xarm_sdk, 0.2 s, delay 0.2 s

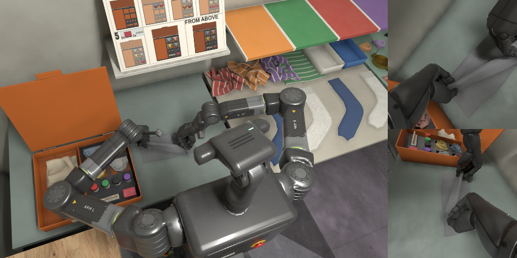R 384 -13 829, -31 0 -95, 52 84 -17, 0, tips 15 39 123, 16 54 124, 6 45 63, -10 43 56, -22 42 51. L 452 152 826, -24 0 -97, -90 37 22, 1, tips 16 -40 123, 21 -56 125, 4 -56 124, -13 -52 122, -28 -53 109. Base. Camera -114 215 1901, 46 -23 -86, -34 -94 7
right.set_servo_cartesian([383.5, -13.3, 829.3, -169.9, -15.0, 145.5])
right.set_gripper_position(0)
right.move_thumb(15.4, 39.1, 123.1)
right.move_index(16.5, 54.0, 124.3)
right.move_middle(6.4, 44.6, 63.1)
right.move_ring(-10.4, 42.6, 55.9)
right.move_little(-21.8, 41.7, 50.8)
left.set_servo_cartesian([452.4, 151.7, 826.1, 167.2, -5.0, -111.4])
left.set_gripper_position(6)
left.move_thumb(15.9, -40.2, 122.9)
left.move_index(20.7, -55.7, 125.3)
left.move_middle(3.7, -55.9, 124.2)
left.move_ring(-12.7, -51.5, 121.6)
left.move_little(-27.9, -53.0, 109.1)
base.move(0.0, 0.0, 0.0)

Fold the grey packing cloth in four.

right.set_servo_cartesian([383.9, -13.4, 829.5, -169.9, -15.0, 145.5])
right.set_gripper_position(5)
right.move_thumb(15.7, 45.4, 120.9)
right.move_index(17.4, 48.3, 122.3)
right.move_middle(6.4, 44.7, 63.1)
right.move_ring(-10.6, 42.8, 55.8)
right.move_little(-21.3, 41.5, 51.0)
left.set_servo_cartesian([452.5, 151.4, 828.3, 165.7, -5.9, -111.5])
left.set_gripper_position(3)
left.move_thumb(15.9, -45.2, 121.6)
left.move_index(20.2, -51.3, 123.0)
left.move_middle(3.8, -54.5, 123.6)
left.move_ring(-12.7, -52.3, 121.6)
left.move_little(-27.8, -53.0, 109.1)
base.move(0.1, 0.0, 0.0)
